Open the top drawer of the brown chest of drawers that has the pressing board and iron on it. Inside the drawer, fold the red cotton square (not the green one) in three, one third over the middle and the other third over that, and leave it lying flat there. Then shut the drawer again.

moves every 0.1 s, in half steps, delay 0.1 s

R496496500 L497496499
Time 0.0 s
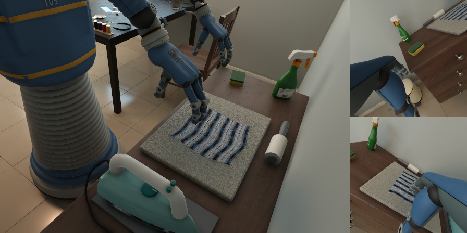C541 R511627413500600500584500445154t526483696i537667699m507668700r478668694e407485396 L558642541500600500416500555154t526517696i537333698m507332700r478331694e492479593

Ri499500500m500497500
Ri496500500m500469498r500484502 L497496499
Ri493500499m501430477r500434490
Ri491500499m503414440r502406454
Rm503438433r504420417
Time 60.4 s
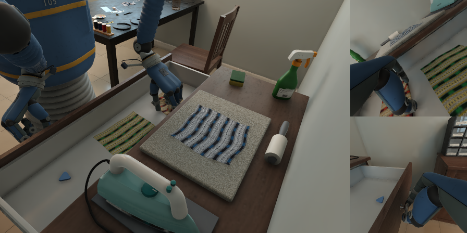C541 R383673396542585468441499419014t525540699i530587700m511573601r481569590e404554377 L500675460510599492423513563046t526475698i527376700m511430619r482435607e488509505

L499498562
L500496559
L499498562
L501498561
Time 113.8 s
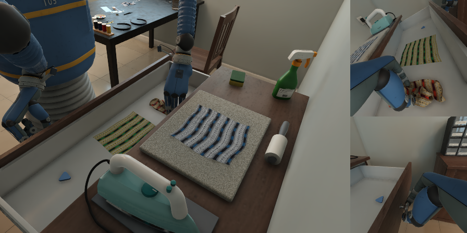C541 R383673396542585468440499420012t525542698i531586699m511572601r481569590e403554377 L507677470501600507515493599023t526460698i528392699m511430620r482436606e509525566

L499506512496498500500
L497506512496496500500t500505500i497484501
L496506511496496500500
L496506511496494500500t500505500i498486500
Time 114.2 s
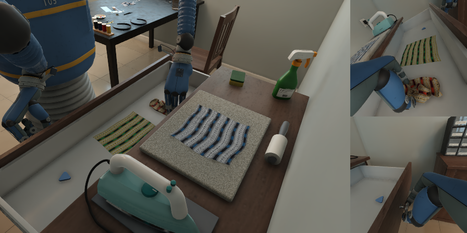C541 R383673396542585468440499420012t525542698i531586699m511572601r481569590e403554377 L507677471500600503514497599033t526465698i526382699m511430620r482436606e509528572

L496506511
L496506511498494501500t500505500i499490500
L496506511
L496504511500494500500t500506500i500493500
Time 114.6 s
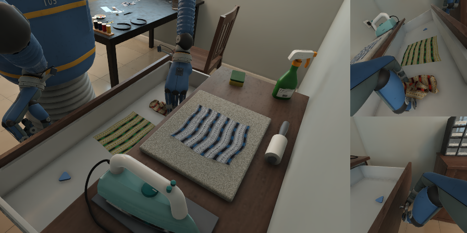C541 R383673396542585468440499420012t525542698i531586699m511572601r481569590e403554377 L507678472500600500512500599043t526470698i525372699m511430620r482436606e509529575

L494504511t500507500i500497500
L495504513500496500500t501510500i501496500
L494504511500496500500t501510500i501499500
L494504511500496500500t501509500i501501500
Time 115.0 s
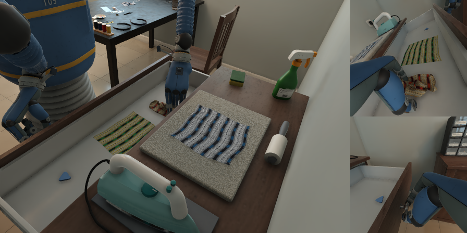C541 R383673396542585468440499420012t525541698i531586699m511572601r481569590e403554377 L507678473500600500509500600050t526474697i525365699m511430620r482436606e509528575

L493504510t500497500m500500499
Lt500489500i501509500m500500496r500499496
Lt501482499i502515500m500501495r500500495
Lt501482499i502516500m500501495r500500495
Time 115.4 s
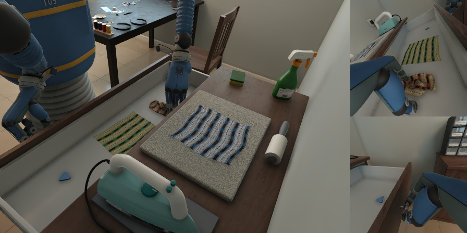C541 R383673396542585468440499420012t525542698i531586699m511572601r481569590e403554377 L507678475500600500508500600053t526476697i526365699m511430618r482435606e509527575

Lm500500495r500500495
Li500507500m500500495r500500495
Lt500503501i500501500m500500495r500499495
Lt499505501i499498500m500500495
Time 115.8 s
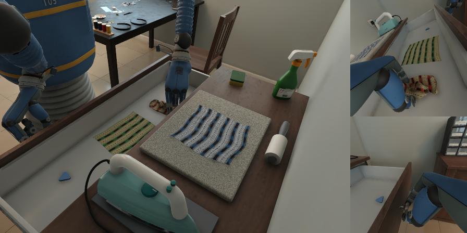C541 R383673396542585468440499420012t525542698i531586699m511572601r481569590e403554377 L507678474500600499508501600030t527459696i527377700m511430612r482435598e508528576

Lt500504501i500499500m500499500r500499501
L494502501506500499500t500505501m500499503r500500503
L496500495514500498500t500508501m500500507r500501506
Rt506532492i505467485 L493496490522496499500t500511501i500501500m500500509r500501508
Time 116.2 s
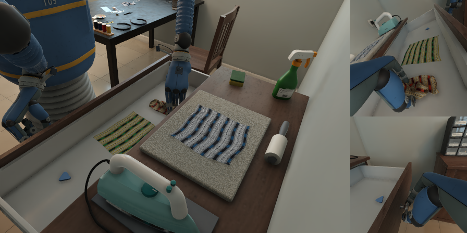C541 R383673396542585468440499420012t525542698i531586699m511572601r481569590e403554377 L507678475500600499507501600031t527460697i527377699m511430610r482434597e508527576

L492494486528490499500t500509500m500500508r500501507
L489492485530484500500t500504500i500502500r500500505
L488494488530478498500i500502501
L489496490523472498500t500497500i500499501
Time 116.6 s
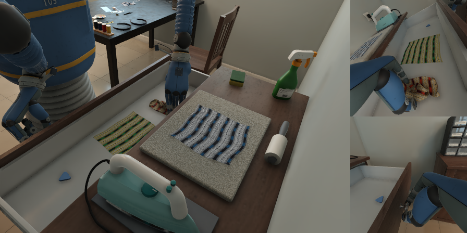C541 R383673397542585468440499420012t525542699i532587700m511572601r481569590e403554377 L506677473499600508504492600040t527471698i526380699m511430619r482435606e508516558

L488498492516468497500t500498500i500500501
L488502499507468497500t500498500
L491506504494476496500i500499500
L493510510482486495500
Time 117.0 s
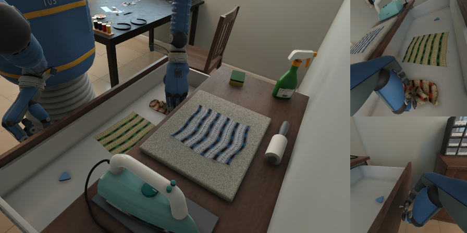C541 R383673397542585468440499420012t525542699i532586700m511572601r481569590e403554378 L504676472497599516488484598037t527469698i527383699m511430619r482435607e501505536

L495514513473494494500i499497500
L494514516471496493500t500503500i499493501
L494512516479496496500i499492501
L495508513488494499500t500505500i499488501
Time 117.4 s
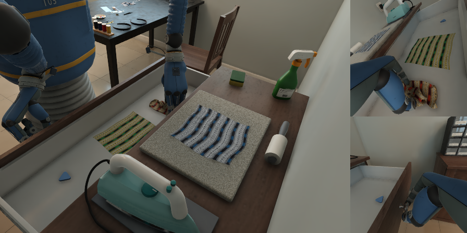C541 R383673397542585468440499420012t525541699i532586700m511572601r481569590e403554377 L504677472499600505482495598036t527469698i527385699m511430619r482435607e503507539

L494506511496494500500i499488501
L493506510500494500500t500505500i499488500
Rt506532492 L491506510502494499500t500507501i499492500
Ri505466484 L490506513502494499500t501511501i500491500
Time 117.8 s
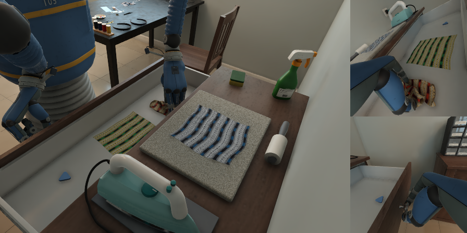C541 R383673396542585468440499420012t525541699i532586700m511572601r481569590e403554377 L504678473500600499479501598044t526471697i526373700m511430620r482435607e504510544

L490504513500494500500t501512501i500496500
L491506515500494500500t501514500i501496499
Rt507529493i506470487 L490506513t500511500
Rt507532492i506467485 L490506513500496500500t500513500i500499500
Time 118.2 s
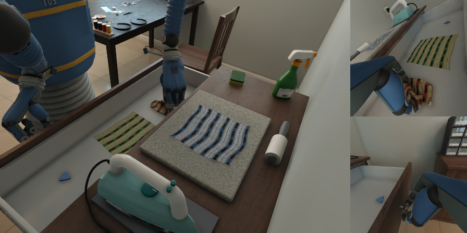C541 R383673396542585468441499420012t525541699i530586699m511572601r481569590e403554377 L503678474500600500476500597056t526480698i526365700m511430620r482435607e504509542

L490504513500496500500t501511500i500501501
Rt507531492i506468485 L490504513500494500500t501511500i500499501
L491504515500494500500
Rt506532491i505467484 L490504513500494500500t501506499i501498500
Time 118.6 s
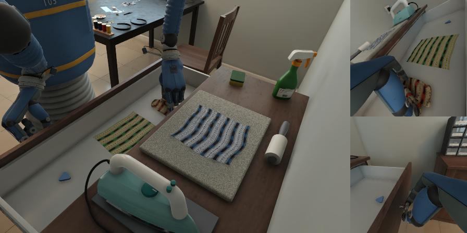C541 R383673396542585468441499420012t525541699i531586700m511572601r481569590e403554378 L502678475500600499474501597071t527492698i526362700m511430620r482435607e504509541

L490504513500494500500t500499500i501501500
L490504513500492500500t500497500r500500499
L488504512i500501500
L488504512500492500500t501501500i500497500
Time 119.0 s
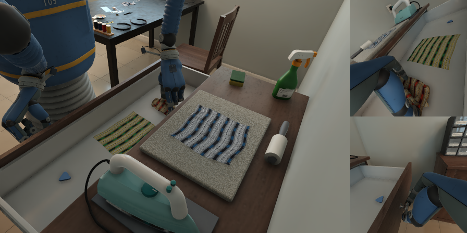C541 R383673396542585468440499420012t525541699i532586699m511572601r481569590e403554377 L502678477500600499471501596073t526494698i527360700m511430620r482435607e503508540

L488504512i500495500r500500501
L490504511500494500500t502506500i500493500r500500501
L490504511500494500500t502507501i500494500
L490502511500494500500t502508501i500493500
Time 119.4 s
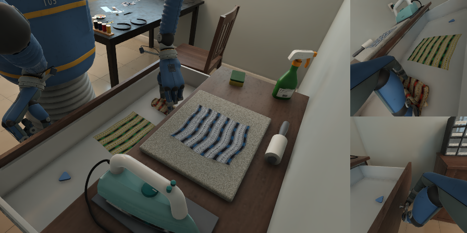C541 R383673396542585468440499420012t525541698i532586699m511572601r481569590e403554377 L501678478500600500469500595075t525494698i526355700m511430620r482435607e503508539

L490502511500494500500t501507500i500493499
L490502511500494500500t501509499i500492499
L491502510500494500500t501507499
L491502510500494500500t502509499i501493500
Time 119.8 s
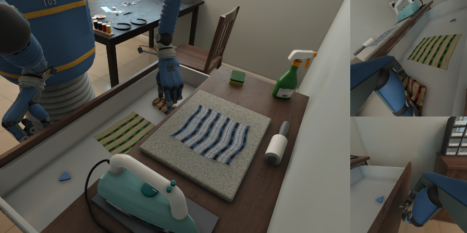C541 R383673396542585468440499420012t525541698i532586699m511572601r481569590e403554377 L499678479500600500466500594088t526503698i526347699m511430620r482435607e503508538

L491500510
L491500510500494500500t501507500i501494500
L491500509
L491500509500496500500
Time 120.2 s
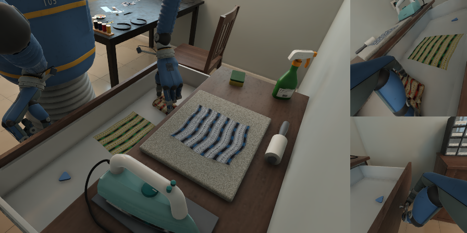C541 R383673396542585468440499420012t525541698i532586699m511572601r481569590e403554377 L499679480500600500463500593101t528511697i527339699m511430620r482435607e503508538

Lt500497501i500504501r500500499
Lt500490502i500511503m500500497r500500497
Lt500484503i500516503m500501495r500500495
Lt500483503i500515503m500501495r500500495
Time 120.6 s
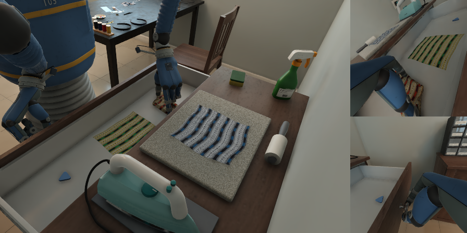C541 R383673396542585468440499420012t525541698i532586699m511572601r481569590e403554377 L498678481500600500462500592099t527511698i527342700m511430619r482435606e502508537

Lm500500495r500500495
Lm500500495r500500495
Lm500500495r500499495
Lm500500495r500499496
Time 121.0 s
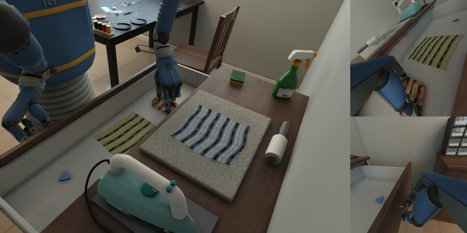C541 R383673396542585468440499420012t525541698i532586699m511572601r481569590e403554377 L498678481500600499462501592078t526498701i527358704m511430612r482435599e502507538

Lm500500495r500499496
Lm500500495r500499496
Lm500500495r500499496
Lm500499496r500498497
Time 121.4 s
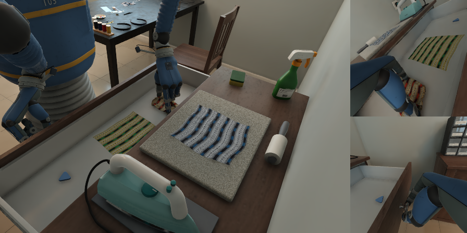C541 R383673396542585468440499420012t525541698i532586699m511572601r481569590e403554377 L498678481500600499462501592077t526498701i527358704m511430606r482434594e502507538

L498502505m500498498
L497486503m500498499r500498499
L498470505502498499500
L500454509500494500500
